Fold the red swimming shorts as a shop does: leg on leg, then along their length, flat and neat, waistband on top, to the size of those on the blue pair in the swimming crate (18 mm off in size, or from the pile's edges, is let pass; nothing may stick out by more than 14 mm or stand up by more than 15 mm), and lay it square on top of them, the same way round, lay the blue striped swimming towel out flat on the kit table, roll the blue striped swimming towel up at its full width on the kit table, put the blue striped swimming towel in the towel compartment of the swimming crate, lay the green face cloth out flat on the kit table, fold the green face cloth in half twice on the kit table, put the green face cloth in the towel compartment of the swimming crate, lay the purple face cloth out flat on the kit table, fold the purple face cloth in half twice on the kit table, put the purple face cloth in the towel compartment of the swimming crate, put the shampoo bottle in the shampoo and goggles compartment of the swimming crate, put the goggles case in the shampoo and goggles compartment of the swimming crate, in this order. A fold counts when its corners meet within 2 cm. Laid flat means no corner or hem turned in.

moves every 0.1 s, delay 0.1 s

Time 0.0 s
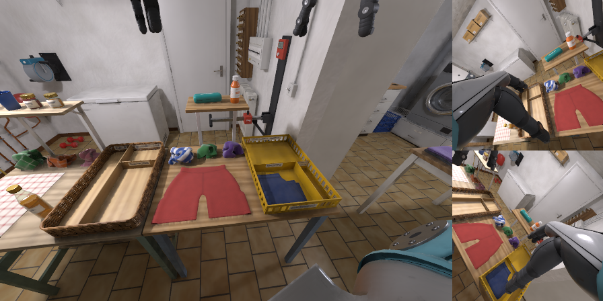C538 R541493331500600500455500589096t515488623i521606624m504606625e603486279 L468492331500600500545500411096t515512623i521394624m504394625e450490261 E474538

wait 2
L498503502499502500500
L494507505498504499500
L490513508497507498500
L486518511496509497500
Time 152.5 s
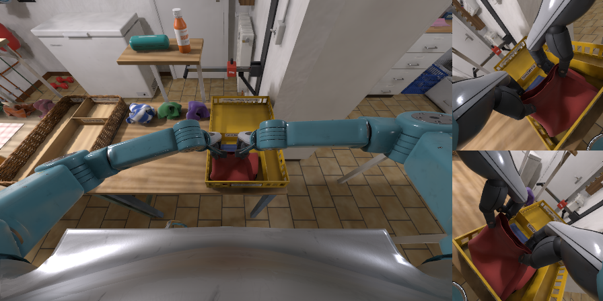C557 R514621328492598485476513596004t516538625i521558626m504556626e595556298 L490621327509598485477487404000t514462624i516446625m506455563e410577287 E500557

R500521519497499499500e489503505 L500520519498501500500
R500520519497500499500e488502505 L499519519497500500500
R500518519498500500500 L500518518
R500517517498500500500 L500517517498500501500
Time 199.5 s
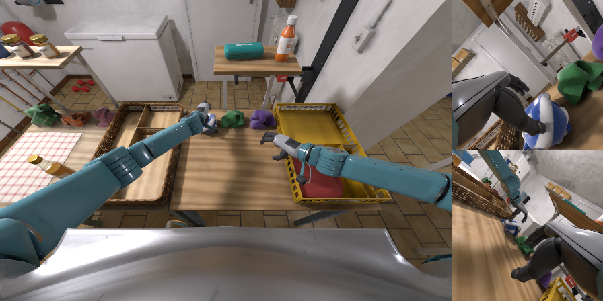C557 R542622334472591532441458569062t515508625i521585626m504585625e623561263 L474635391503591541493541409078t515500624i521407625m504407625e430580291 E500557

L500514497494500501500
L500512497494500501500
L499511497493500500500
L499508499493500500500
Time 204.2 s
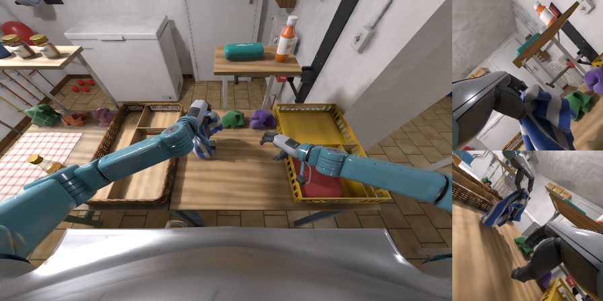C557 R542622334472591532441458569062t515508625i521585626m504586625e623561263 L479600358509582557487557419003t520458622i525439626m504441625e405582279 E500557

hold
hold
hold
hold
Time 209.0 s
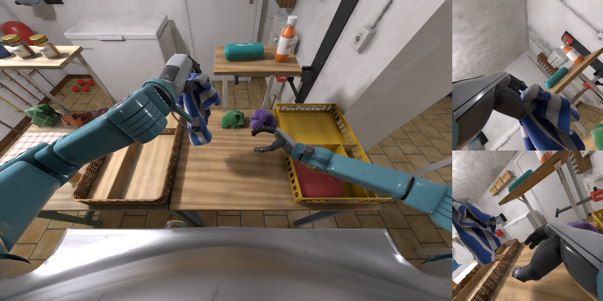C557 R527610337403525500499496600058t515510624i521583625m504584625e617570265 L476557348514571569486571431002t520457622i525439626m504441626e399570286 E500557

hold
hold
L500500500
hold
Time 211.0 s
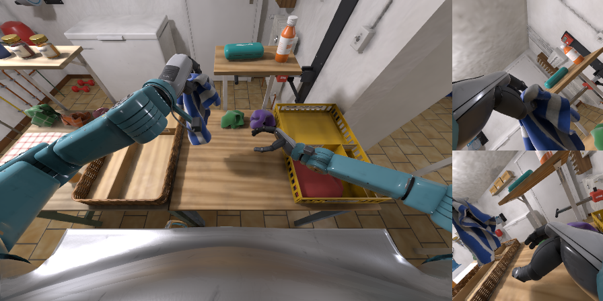C557 R527610337403525500499495600058t515510624i521583625m504584625e617570265 L476558348514571569486571430002t520457622i525439626m504441626e399570286 E500557

R498501502500500501500m500499500
R489505512499499506500t500503500i500498500
R479509522499499511500t500508500i500495500m500497500
R473510526499499513500t500502500i500499500m500499500
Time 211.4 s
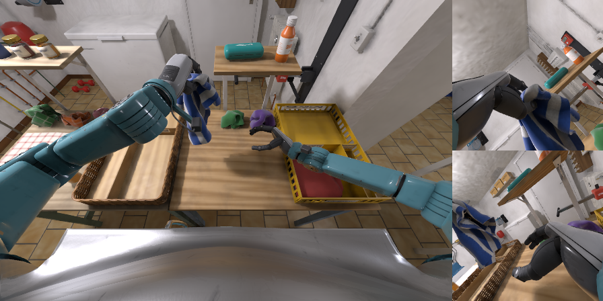C557 R524611340402520499498496600056t515512624i521582625m504583625e615572267 L476557348514571569486571431002t520457622i525439626m504441626e399570286 E500557

R473510525498499513500t500507500i500495500m500496500
R474507523498499513500t500499500i500499500m500498500
R475506520499499513500t500504500i500497500
R475506518499499514500t500499500i500499500m500498500
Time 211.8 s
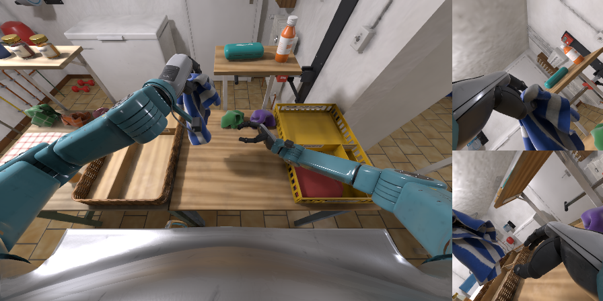C557 R513614350400500496496498600048t515516624i521578625m504580626e599579278 L476558348514571569486571430002t520457622i525439626m504441626e399570286 E500557

R475505516498499514500t500501500i500498500m500497500
R475504513498499513500t500503500i500497500
R475503510498500513500t500502500i500498500m500498500
R477503507499500512500t500504500i500497500m500498500
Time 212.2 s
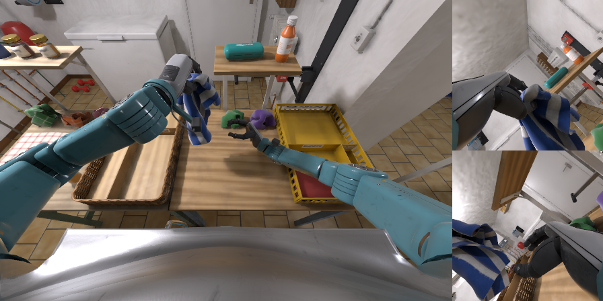C557 R502615356402480494494499600043t515518624i521576625m504577626e580585285 L476558348514571569486571430002t520457622i525439626m504441626e399570286 E500557

R479503505499500511500t500499500i500499500
R479501502499500508500t500499500i500501500
R478497500499500504500i500501500
R479494500
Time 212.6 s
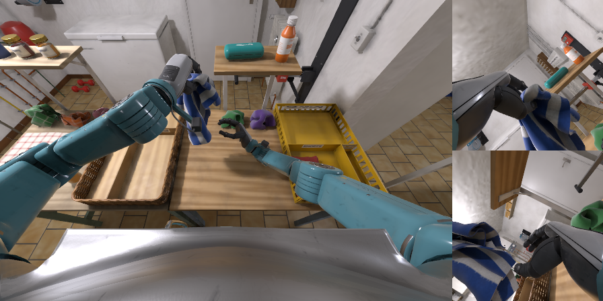C557 R493615357406466494494500600041t515519624i521575625m504575625e557587287 L476558348514571569486571430002t520457622i525439626m504441626e399570286 E500557

R479492499
R484493499
hold
hold
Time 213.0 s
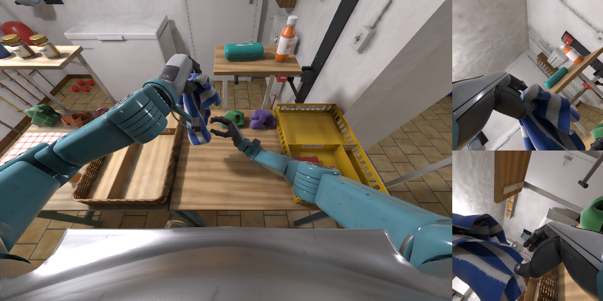C557 R485612357406466494494500600042t515518624i521575625m504575625e555587287 L476558348514571569486571430002t520457622i525439626m504441626e399570286 E500557

hold
R500500499
hold
R500500500
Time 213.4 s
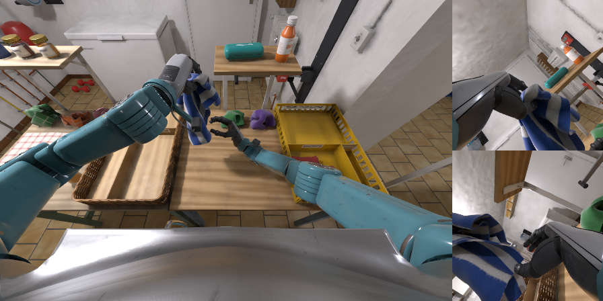C557 R485612357406466494494500600042t515518624i521575625m504575625e556587287 L476558348514571569486571430002t520457622i525439626m504441626e399570286 E500557

hold
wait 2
R492497500t500501500i500499500m500499500
R485493499t500502500i500498500m500498500
R482492499t500505499i500497499
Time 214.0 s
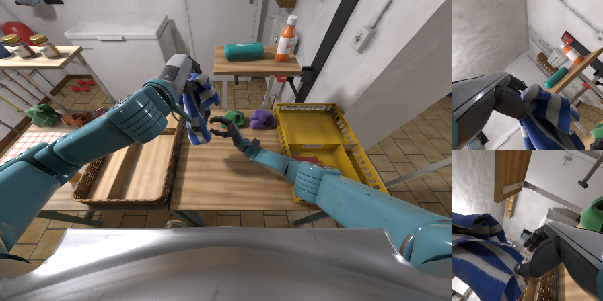C557 R484612357406466494494500600041t515519624i521575625m504575625e555587287 L476558348514571569486571430002t520457622i525439626m504441626e399570286 E500557

R485494499t500502500i500498500m500498500
R489495499t500504500i500497500
R492497500t501509499i500494499m500496499
R496499500t500499500i500500501m500499500
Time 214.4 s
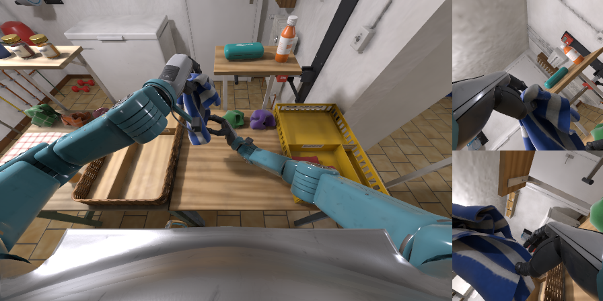C557 R478609356406466494494500600035t515522624i521572625m504573625e554586287 L476558348514571569486571430002t520457622i525439626m504441626e399570286 E500557

Ri500502500
hold
Rt500502500i500496500m500497500
Rt500504500i500496500m500495500
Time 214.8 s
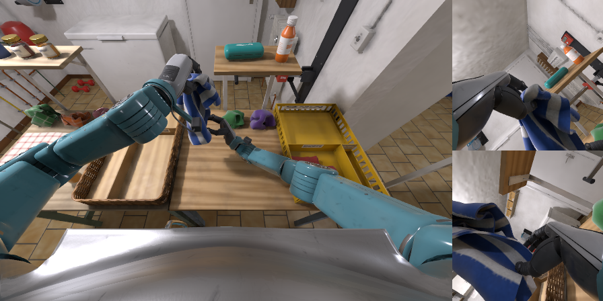C557 R477609356406466494494500600034t515522624i521571625m504571625e553586287 L476558348514571569486571430002t520457622i525439626m504441626e399570286 E500557

Rt500504500i500496500
Rm500499500
Rt501511498i500492499m500497499
Rt500501500i500499500m500499500
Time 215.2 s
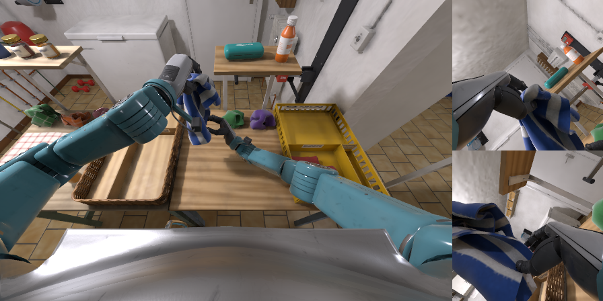C557 R477609356406466494494500600026t515526624i521567625m504567625e553586287 L476558348514571569486571430002t520457622i525439626m504441626e399570286 E500557

Rt500507498i500495499m500496499
Rt499498501i500500501m500499500
Rt499501501i500497500m500496500
Rm500496501
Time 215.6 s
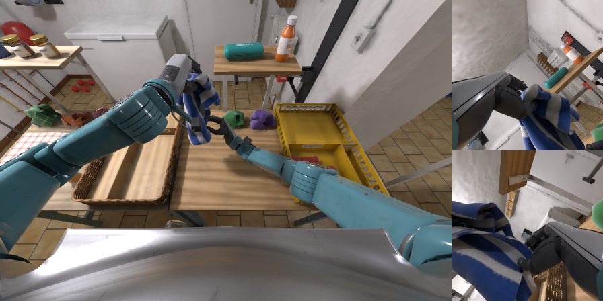C557 R477609356406466494494500600016t516532623i521562625m504564625e553586287 L476558348514571569486571430002t520457622i525439626m504441626e399570286 E500557

Rm500501500
Rt501513496i500491497m500497498
Rt500502500i500499500m500499500
Rt501505499i500499500m500497500
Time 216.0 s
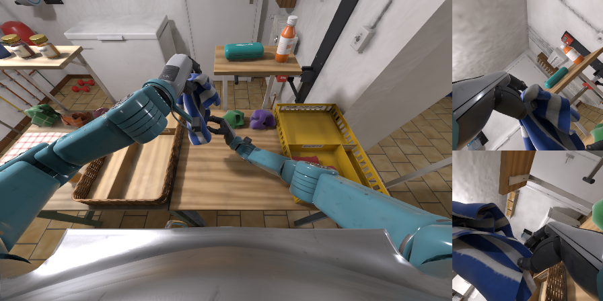C557 R477609356406466494494500600011t515534624i521559624m504562625e553586287 L476558348514571569486571430002t520457622i525439626m504441626e399570286 E500557

Rt501510497i499495499m500496499
Rt502517494i499490497m500494498
Rt499496502i500502501m500499501
Rt499493502i501504501m500498502
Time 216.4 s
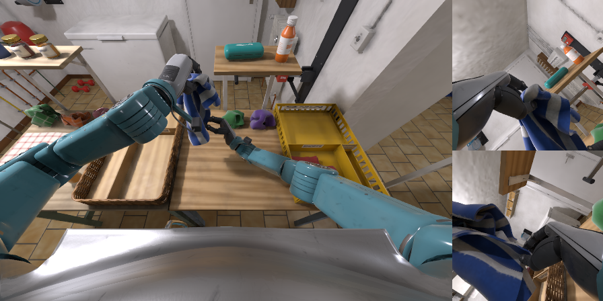C557 R477609356406466494494500600001t516541622i521556624m504557624e553586287 L476558348514571569486571430002t520457622i525439626m504441626e399570286 E500557

Rm500498502
Rm500495500
Rm500494499
Rm500494499
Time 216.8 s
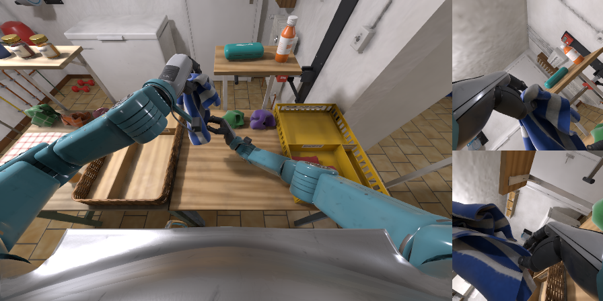C557 R477609356406466494494500600007t515534624i521560625m504553625e553586287 L476558348514571569486571430002t520457622i525439626m504441626e399570286 E500557

Rm500495500
Rt501505499i499498500m500499500
Rt502518494i499490496m500496497
Rt503529488i499482493m501492495
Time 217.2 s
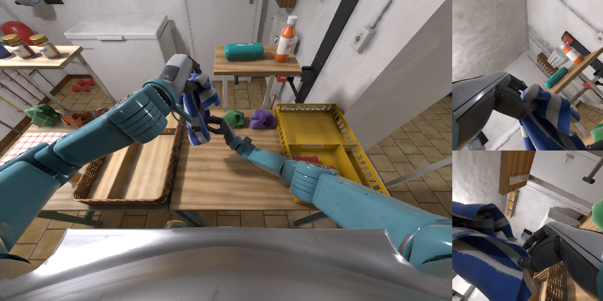C557 R477609356406466494494500600006t515534624i521560625m504549626e553586287 L476558348514571569486571430002t520457622i525439626m504441626e399570286 E500557

Rt503530486i499483492m501490494
Rt503527487
hold
Rt503527487i500484493m501488494
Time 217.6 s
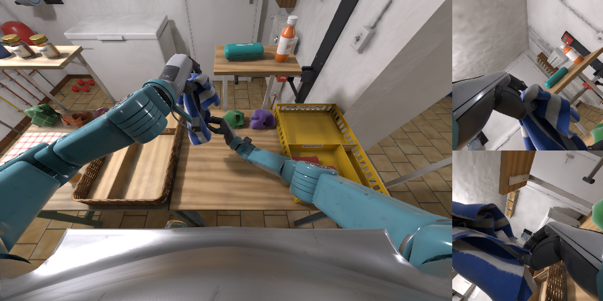C557 R477609356406466494494500600000t516540623i520555623m504550625e553586287 L476558348514571569486571430002t520457622i525439626m504441626e399570286 E500557

hold
Rt503528487
hold
Ri495484493m502489494
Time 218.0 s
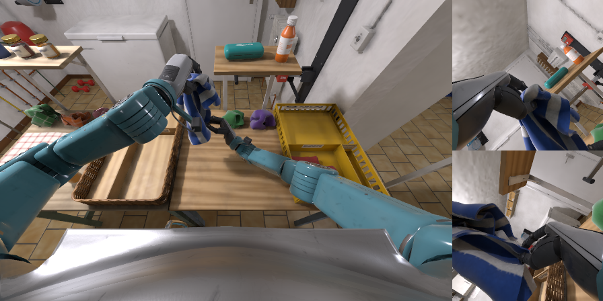C557 R477609356406466494494500600000t518541623i525554624m503548625e553586287 L476558348514571569486571430002t520457622i525439626m504441626e399570286 E500557

Rt501527486
Rt502527486i497482492
hold
hold
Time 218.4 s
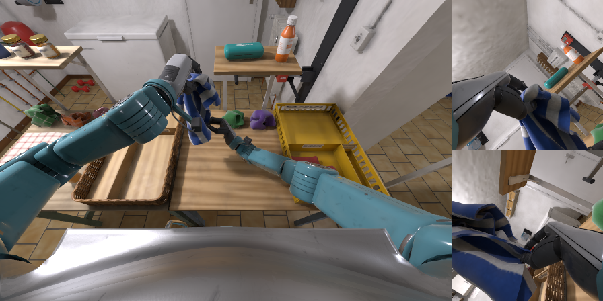C557 R477609356406466494494500600000t515542623i518555624m502547624e553586287 L476558348514571569486571430002t520457622i525439626m504441626e399570286 E500557

hold
Rt504528486
hold
hold
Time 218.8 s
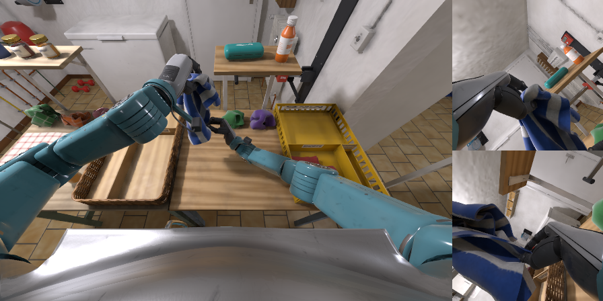C557 R477609356406466494494500600000t515542623i517556624m502547625e553586287 L476558348514571569486571430002t520457622i525439626m504441626e399570286 E500557

hold
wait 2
R510495499500501495500 L499501500
R519489497500501490500 L498502500499500500500
R526485495501501486500 L499502500
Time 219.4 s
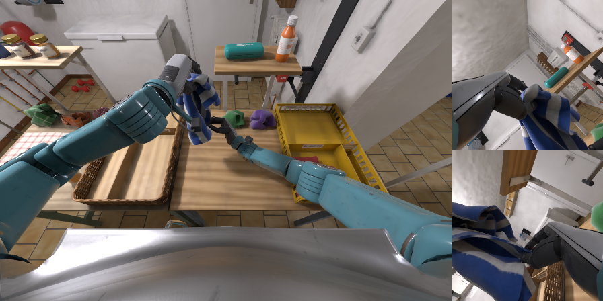C557 R479607356405470495495500600000t515542623i517556624m502547625e558587286 L476558348514571569486570430002t520457622i525439626m504441626e399570286 E500557

R526483495501501485500 L498502500499500501500
R525482495501501485500 L497503500498500501500
R523480494501501486500 L497503500
R522478494501502486500 L498502500498500500500
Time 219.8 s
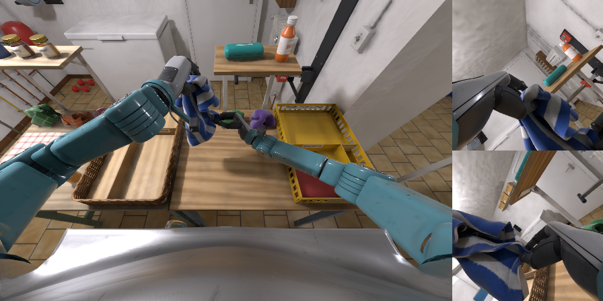C557 R490601354400491497497500600000t515542623i517556624m502547625e582584284 L475559348514573567486568429002t520457622i525439626m504441625e398569285 E500557

R521477495501502486500 L498502500
R520476494502502485500 L497502500498500500500
R520474494504504485500i502480491 L497503500498501499500
R519472493505505485500 L498502499498501499500
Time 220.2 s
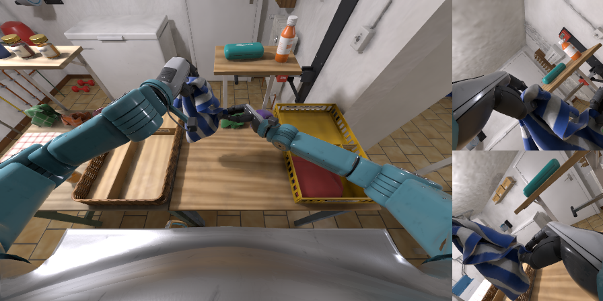C557 R499592352401513501501498600000t515542623i518556624m502547625e597579280 L474560348514575565486566427002t520457622i525439626m504441625e397569285 E500557

R519469493506505485500t503528486m503489494 L498503498498501498500
R518466493506505485500 L498503498498501498500
R517466493505505486500t501528486e518482499 L498503498498501498500
R516464493505505486500i495481491e517478503 L498502498498501498500
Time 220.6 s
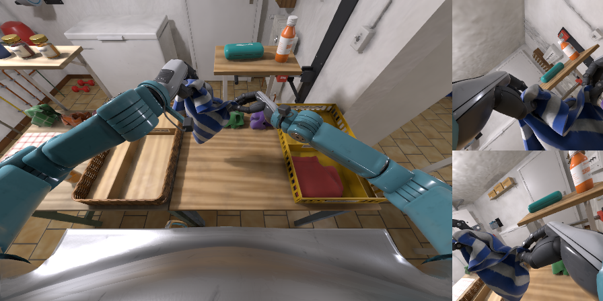C557 R507579350407534511507489599000t519542623i525555625m504547625e605577275 L473562347517576562486565425002t520457622i525439626m504441625e395569283 E500557

R516464493506505485500 L498502497497501498500
R514465493506505485500m501489494 L498501497497501498500
R512466494505505485500 L498501497498501498500
R509467496505505485500 L498500498498501498500t498481491i495520492m501509495
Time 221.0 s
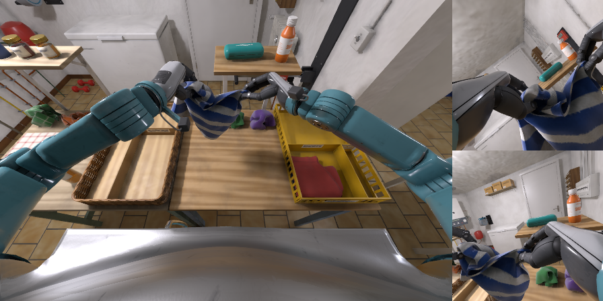C557 R514564347419554523512477597000t517543623i521556625m504547625e611566278 L472563346521578559487562422002t520457622i525439626m504441625e393569282 E500557

R507469497505505485500 L498499498499500498500t496493498i495512496m501505498
R505472498506504486500 L499497498499500498500t495511502i496499499m500495500
R504475498507503486500e497479516 L499497497499500497500t495512502i498498499m500496500
R503477499508502486500e496479515 L498496497500500497500t496514502i499497499m500494500
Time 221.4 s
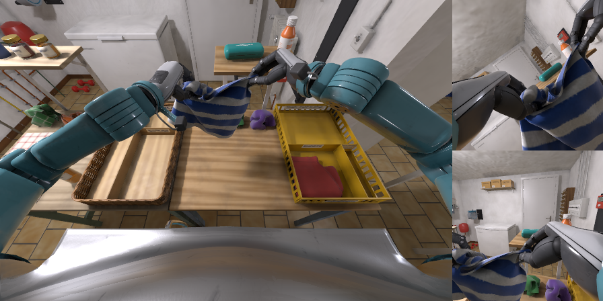C557 R517553346432566532512468594000t517543623i521556625m505546625e611559283 L472562345523578558489561421010t518463623i521438626m504439625e393569281 E500557

R502477499508502486500 L498496497500500497500t497509501i500497500m500498500
R501478499508502487500 L498496497499500497500t498510500i500494500m500495500
R501479499507502487500 L497498497499500497500t498514499i500491500m500491500
R500480499507502486500 L493500495496501495500t499517499i500487500m500486500
